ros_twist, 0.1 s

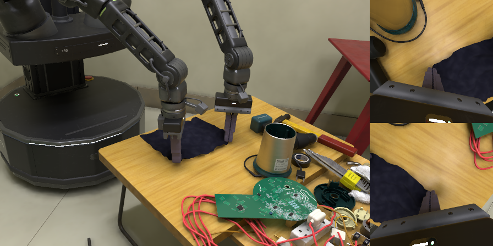R 627 43 328, 8 6 -100, 69 -72 1, 1. L 634 253 328, 5 -4 -100, -69 -72 -1, 2. Camera 1266 -503 937, -65 57 -50, 64 77 6

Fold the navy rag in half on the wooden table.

right_twist: {linear: {x: -0.045, y: 0.000, z: 0.108}, angular: {x: -0.01, y: -0.34, z: 0.55}}
right_gripper: {position: 0.001}
left_twist: {linear: {x: -0.048, y: 0.002, z: 0.103}, angular: {x: 0.02, y: -0.37, z: -0.62}}
left_gripper: {position: 0.000}
